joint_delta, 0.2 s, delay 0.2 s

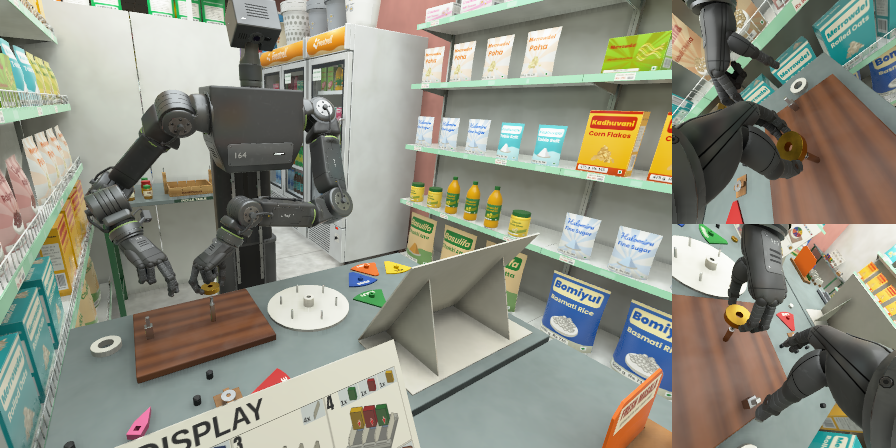R joints -34 35 25 130 61 -69 -31, 320 -320 152, 0 0 -100, 82 57 0, 81, tips 13 -11 103, 20 89 104, 5 89 105, -8 34 56, -18 33 50. L joints 33 -2 -76 93 32 -65 1, 313 -208 119, 0 1 -100, -17 98 1, 37, tips 13 -13 104, 20 -63 105, 5 -63 105, -8 -36 47, -18 -35 43. Torso joints 871. Base. Camera 1103 -332 540, -81 49 -32, 51 86 3

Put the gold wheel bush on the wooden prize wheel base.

Rt500500500i500500500m500500500r500500500l500500500 L492501478447499560486485t501490499i499505499m500504499r500501500l500501501 B500500500
